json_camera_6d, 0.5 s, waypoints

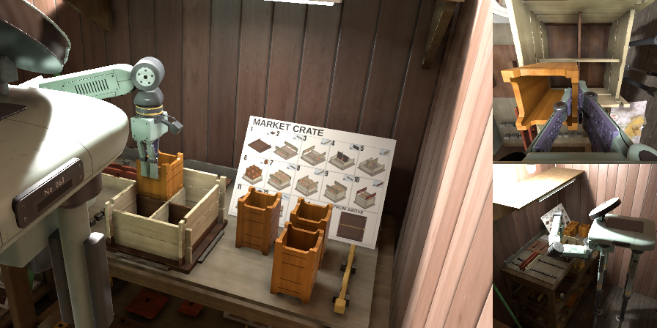R -242 14 1078, -6 91 41, -34 37 -86, 7. Base. Camera 663, 6 -91 -41
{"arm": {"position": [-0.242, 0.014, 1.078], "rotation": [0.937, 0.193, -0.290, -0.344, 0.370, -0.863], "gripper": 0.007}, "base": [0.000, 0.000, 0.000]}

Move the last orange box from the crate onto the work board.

{"arm": {"position": [-0.235, -0.041, 1.045], "rotation": [0.937, 0.194, -0.291, -0.344, 0.370, -0.863], "gripper": 0.000}, "base": [0.000, 0.000, 0.000]}
